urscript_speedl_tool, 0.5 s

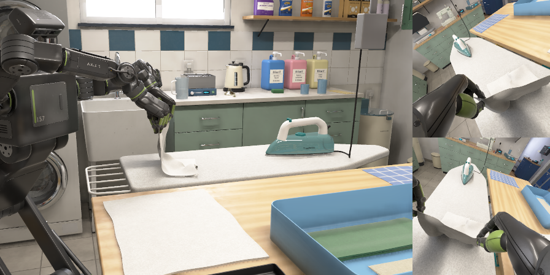R -159 305 1341, -5 95 30, 100 6 -2, 0, tips 12 43 124, 16 53 126, 7 45 63, -10 43 56, -22 42 51. L -156 322 1528, -5 98 -21, -99 -7 -11, 0, tips 10 -44 122, 20 -49 123, 7 -45 63, -10 -43 56, -22 -42 51. Camera 462, 0 24 97, 100 -1 0

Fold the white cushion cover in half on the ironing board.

speedl(in_tool([-0.032, -0.034, 0.106, 0.27, 0.00, 0.07]), a=5) # right
rq_move(255) # right
set_thumb([0.000, 0.000, 0.000]) # right
set_index([0.000, 0.000, 0.000]) # right
set_middle([0.000, 0.000, 0.000]) # right
set_ring([0.000, 0.000, 0.000]) # right
set_little([0.000, 0.000, 0.000]) # right
speedl(in_tool([-0.026, 0.042, 0.101, -0.27, 0.00, -0.06]), a=5) # left
rq_move(255) # left
set_thumb([0.000, 0.000, 0.000]) # left
set_index([0.000, 0.000, 0.000]) # left
set_middle([0.000, 0.000, 0.000]) # left
set_ring([0.000, 0.000, 0.000]) # left
set_little([0.000, 0.000, 0.000]) # left
